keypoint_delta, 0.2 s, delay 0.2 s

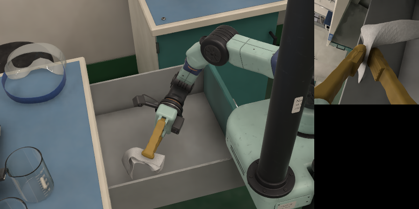R -77 763 592, -41 18 -90, -14 96 26, 5. Camera 889, -5 71 70, 100 7 0

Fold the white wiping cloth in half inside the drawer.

R501499502494494502507504498
